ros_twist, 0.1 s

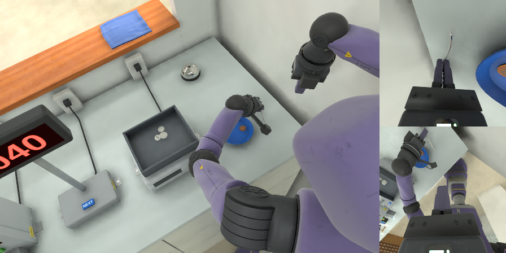R 380 95 296, 5 8 -100, 5 -100 -8, 0. L 487 188 35, 53 -36 -76, -38 71 -60, 2. Camera -67 166 827, 46 27 -85, 27 -95 -15

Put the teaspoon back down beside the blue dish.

right_twist: {linear: {x: 0.000, y: 0.000, z: 0.000}, angular: {x: 0.00, y: 0.00, z: 0.00}}
right_gripper: {position: 0.000}
left_twist: {linear: {x: 0.002, y: 0.000, z: -0.031}, angular: {x: 0.00, y: 0.00, z: 0.00}}
left_gripper: {position: 0.000}
